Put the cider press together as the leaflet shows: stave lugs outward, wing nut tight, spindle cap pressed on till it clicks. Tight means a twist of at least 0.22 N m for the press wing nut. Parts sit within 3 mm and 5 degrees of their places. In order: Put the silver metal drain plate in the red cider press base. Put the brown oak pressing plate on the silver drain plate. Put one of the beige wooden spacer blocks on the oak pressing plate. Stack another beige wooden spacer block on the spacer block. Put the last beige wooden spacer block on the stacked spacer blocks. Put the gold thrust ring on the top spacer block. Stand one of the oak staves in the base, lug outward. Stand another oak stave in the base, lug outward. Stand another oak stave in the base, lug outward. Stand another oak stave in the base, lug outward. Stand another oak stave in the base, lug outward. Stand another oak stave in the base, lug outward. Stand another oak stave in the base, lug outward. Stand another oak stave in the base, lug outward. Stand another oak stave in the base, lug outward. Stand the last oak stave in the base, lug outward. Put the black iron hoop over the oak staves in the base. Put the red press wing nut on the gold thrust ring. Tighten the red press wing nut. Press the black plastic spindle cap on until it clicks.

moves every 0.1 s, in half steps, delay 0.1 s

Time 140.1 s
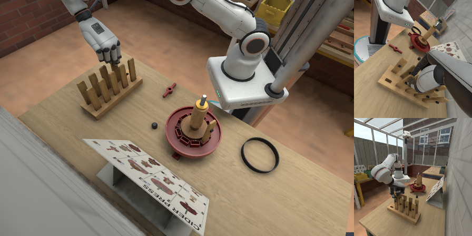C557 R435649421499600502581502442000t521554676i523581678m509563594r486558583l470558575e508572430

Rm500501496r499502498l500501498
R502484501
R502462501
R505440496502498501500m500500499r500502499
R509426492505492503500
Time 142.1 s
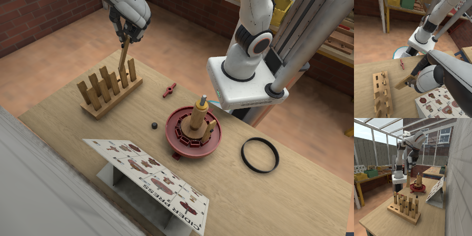C557 R466595387472596508593525526000t521554676i523581678m509564589r486561580l469559572e548533409

R567502444501464491500
R565504443501464491500
R563506444501464491500
R566508441502464489500
R565510443502464489500
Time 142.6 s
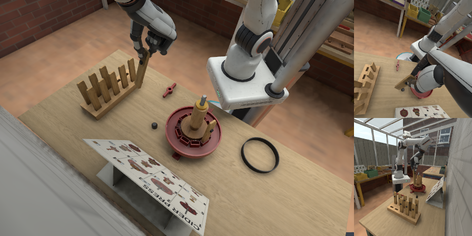C557 R486596369478597499578518560000t521554676i523581678m509564589r486561580l469559572e560529406

R565514443502464489500
R565516443503464490500
R563516444503466490500
R566518441503464490500
R564522442503464490500
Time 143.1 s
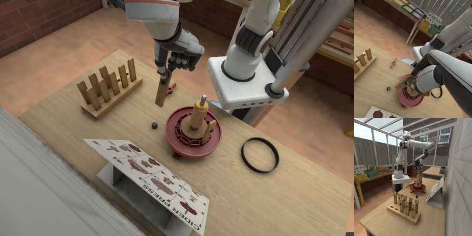C557 R502601354486599497557511581000t521554676i523581678m509564589r486561580l469559572e565528402

R563526444503466490500
R562530441503464490500
R564530442505464491500
R565534443505464491500
R562542448504466493500
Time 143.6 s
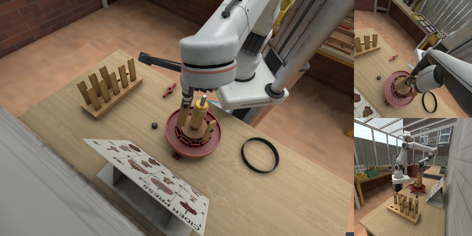C557 R520609338494600499527502596000t521554676i523581678m509564589r486561580l469559572e569530394

R561554459503466495500
R556562472501470494500
R541558485500478496500
R519544495
R503526502
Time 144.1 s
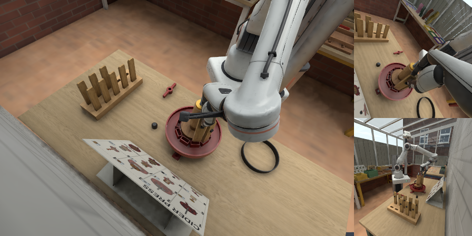C557 R534624329499600502501498600000t521554676i523581678m509564589r486561580l469559572e573532387

hold
hold
hold
hold
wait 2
R498500503
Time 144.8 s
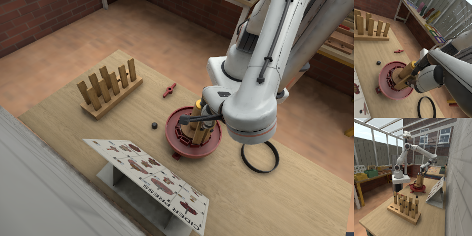C557 R534626329499600501502499600000t521554676i523581678m509564589r486561580l469559572e573532386

Rt502513496i502486495
hold
hold
R501500503
R502504504502500501500
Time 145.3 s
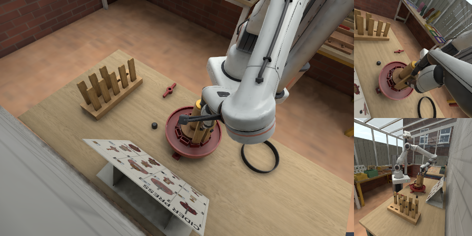C557 R533627329499600501502499600000t521554676i523581678m509564589r486561580l469559572e573532386

R502508504503500502500
R503510502
R503510502
R502510504
R501510503
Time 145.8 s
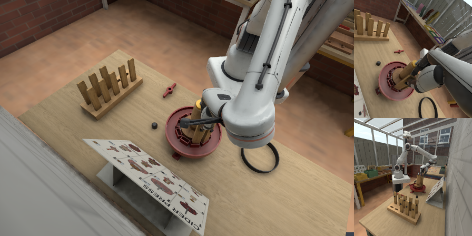C557 R534629329498600503502497600000t521554676i523581678m509564589r486561580l469559572e573533385

R500510500
R500508500
R501508503
R501508503503500499500
R501510503
